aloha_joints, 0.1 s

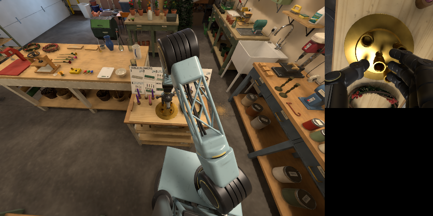R joints -41 48 -14 105 22 29 -13, 624 325 107, 0 0 -100, 91 42 0, 40, tips 0 -33 176, 30 30 178, 0 30 178, -30 31 178. Torso joints 705. Camera 9 221 964, 55 13 -83, 23 -97 0
[-0.716, 0.845, -0.252, 1.828, 0.382, 0.514, -0.225, 0.26, 0.000, -0.033, 0.176, 0.030, 0.030, 0.178, 0.000, 0.030, 0.178, -0.030, 0.031, 0.178, 0.705]

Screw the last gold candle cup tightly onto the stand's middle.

[-0.628, 0.831, -0.138, 1.829, 0.211, 0.492, -0.556, 0.27, 0.000, -0.032, 0.176, 0.030, 0.031, 0.178, 0.000, 0.032, 0.178, -0.030, 0.031, 0.178, 0.705]
